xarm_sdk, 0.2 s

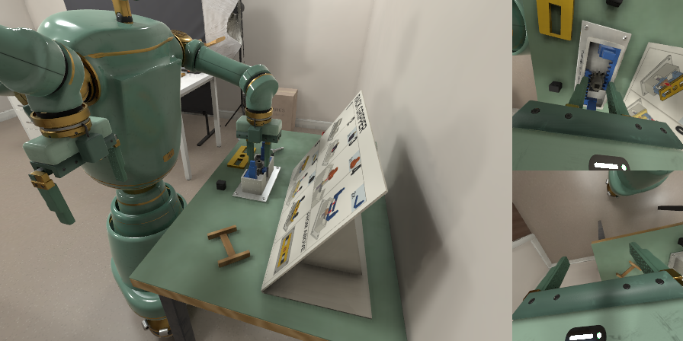R 287 -379 973, 0 0 -100, 0 100 0, 110. L 481 -35 874, 0 0 -100, 100 -1 0, 34. Base. Camera 659 -643 1254, -25 80 -55, 96 29 -1
right.set_servo_cartesian([286.8, -379.0, 972.7, 180.0, -0.1, -180.0])
right.set_gripper_position(850)
left.set_servo_cartesian([480.8, -35.0, 874.2, 179.9, 0.0, 89.6])
left.set_gripper_position(265)
base.move(0.0, 0.0, 0.0)

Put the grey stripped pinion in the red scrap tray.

right.set_servo_cartesian([287.0, -379.1, 972.6, 180.0, 0.0, -180.0])
left.set_servo_cartesian([480.3, -35.0, 868.7, 179.9, 0.1, 89.7])
base.move(0.0, -0.1, 0.0)
